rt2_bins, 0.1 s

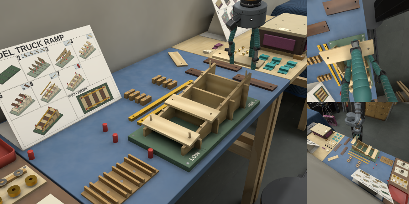R 319 263 162, -1 -14 -99, -86 -50 8, 75. Base. Camera -75 1241 572, 55 -67 -50, -77 -64 0

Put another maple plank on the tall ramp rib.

0 131 146 131 126 128 128 123 128 128 128
